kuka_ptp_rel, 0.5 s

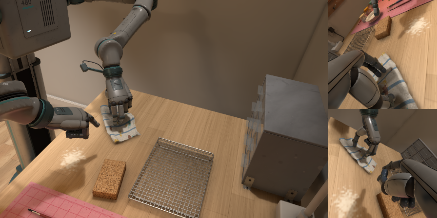R joints 54 75 122 105 -48 -67 -32, 506 -222 103, 5 12 -99, 36 92 13, 0, tips 33 78 95, 29 111 116, 5 29 74, -8 26 68, -19 29 64. L joints 91 38 70 119 -117 -61 83, 463 -23 31, -1 -1 -100, -84 54 0, 48, tips 15 -14 122, 24 -78 123, 6 -77 123, -9 -31 78, -18 -32 70. Torso joints 728. Camera 928 -561 603, -37 71 -60, 85 52 9

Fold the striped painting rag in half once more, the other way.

R: PTP_REL {A1 -0.02, A2 0.00, A3 0.00, A4 -0.04, A5 0.04, A6 0.00, A7 -0.05}
L: PTP_REL {A1 -0.17, A2 -0.11, A3 -0.12, A4 -0.17, A5 -0.28, A6 0.14, A7 0.05}
L: GRIP(42.5)
L: SET_thumb({thumb_x 0.2, thumb_y -0.3, thumb_z 0.0})
L: SET_index({index_x 0.0, index_y 0.9, index_z 0.0})
L: SET_middle({middle_x 0.0, middle_y 0.8, middle_z -0.1})
L: SET_ring({ring_x 0.3, ring_y 0.7, ring_z -1.5})
L: SET_little({little_x 0.1, little_y -0.7, little_z -0.8})
